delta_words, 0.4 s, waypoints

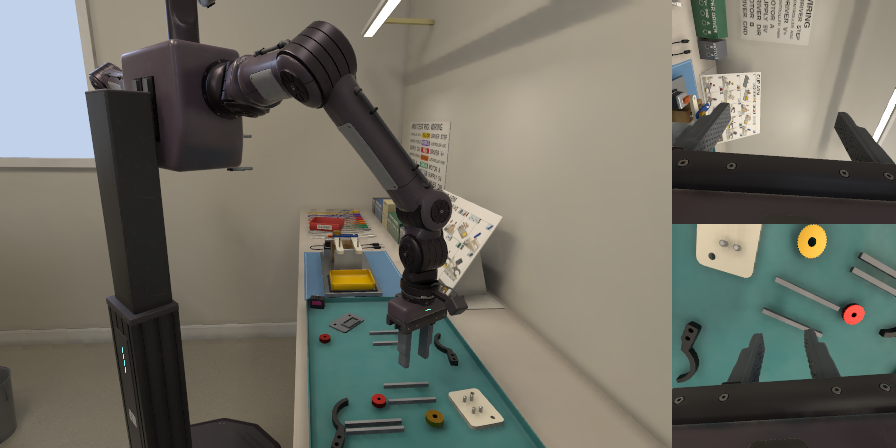R 155 418 613, 0 100 0, -82 0 -57, 41. L -333 108 1445, 100 0 4, 0 -100 0, 110. Base. Camera 1349, 0 26 97, 100 -2 0

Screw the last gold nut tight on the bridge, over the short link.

R right 21 down 30 near 95 tipaway 0 L right 0 tipaway 0 B500500500
